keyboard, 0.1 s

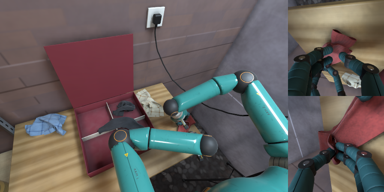R 283 673 419, 53 81 25, -74 58 -34, 0, tips 0 -10 148, 12 7 148, -12 6 149. L 267 669 307, 4 87 49, -95 18 -25, 11, tips 0 14 145, 12 -14 147, -12 -14 147. Base. Camera 1447, 6 75 65, 100 -8 0

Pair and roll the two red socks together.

R> thumb 0 5 -3 index 0 -3 -1 middle 0 -4 -2
